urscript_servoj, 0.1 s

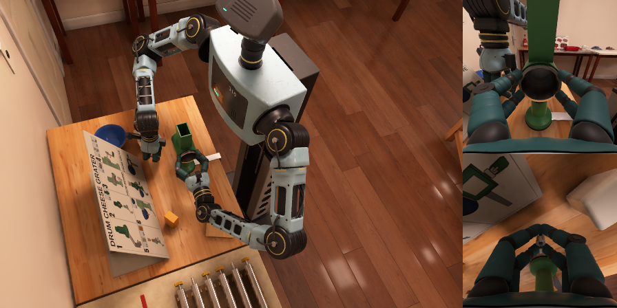R joints 37 44 -72 118 47 -88 -162, 337 -128 51, 1 0 -100, -63 -78 -1, 0, tips 19 -3 130, 19 7 131, -19 9 131, -19 -6 131. L joints 35 52 -92 106 -10 42 132, 247 -10 141, -17 -99 0, -99 17 2, 50, tips 19 33 130, 19 -33 130, -19 -33 131, -19 33 131. Torso joints 841. Base. Camera 548 602 1301, -33 -41 -85, -86 51 8
servoj([0.6388, 0.7625, -1.2622, 2.0646, 0.8216, -1.5335, -2.8280]) # right
rq_move(255) # right
set_thumb([0.019, -0.003, 0.130]) # right
set_index([0.019, 0.007, 0.131]) # right
set_middle([-0.019, 0.009, 0.131]) # right
set_ring([-0.019, -0.006, 0.131]) # right
servoj([0.6022, 0.9157, -1.6054, 1.8575, -0.1796, 0.7280, 2.3035]) # left
rq_move(141) # left
set_thumb([0.019, 0.033, 0.130]) # left
set_index([0.019, -0.033, 0.130]) # left
set_middle([-0.019, -0.033, 0.131]) # left
set_ring([-0.019, 0.033, 0.131]) # left
set_torso([0.841])
set_base([0.000, 0.000, 0.0000])

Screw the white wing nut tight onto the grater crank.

servoj([0.6457, 0.7652, -1.2563, 2.0760, 0.8344, -1.5484, -2.8252]) # right
set_thumb([0.018, 0.013, 0.121]) # right
set_index([0.019, -0.016, 0.117]) # right
set_middle([-0.019, -0.015, 0.117]) # right
set_ring([-0.019, 0.019, 0.116]) # right
servoj([0.6010, 0.9142, -1.6049, 1.8587, -0.1789, 0.7244, 2.3025]) # left
rq_move(175) # left
set_thumb([0.019, 0.013, 0.125]) # left
set_index([0.026, -0.001, 0.120]) # left
set_middle([-0.012, 0.000, 0.120]) # left
set_ring([-0.012, 0.000, 0.120]) # left
set_base([0.000, 0.000, -0.0003])
